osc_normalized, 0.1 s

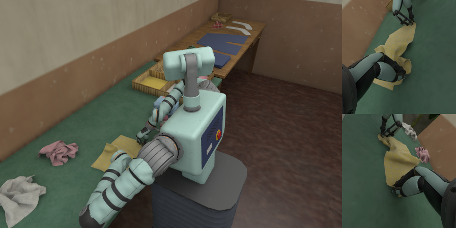R 368 -107 14, 1 0 -100, 66 75 1, 0, tips 13 32 105, 18 41 105, 3 41 106. L 345 100 14, 0 0 -100, -76 65 0, 0, tips 13 -34 105, 19 -42 105, 4 -37 104. Base. Camera -266 730 1016, 38 -70 -60, -87 -49 2

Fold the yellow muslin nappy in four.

[0.000, 0.002, 0.045, 0.000, 0.000, 0.000, 1.00, 0.005, 0.021, -0.007, -0.004, -0.013, -0.006, -0.002, -0.006, 0.001, 0.010, 0.003, 0.048, 0.000, 0.000, 0.000, 1.00, 0.005, -0.018, -0.008, -0.004, 0.014, -0.007, -0.001, 0.008, -0.001, 0.000, 0.000, 0.000]
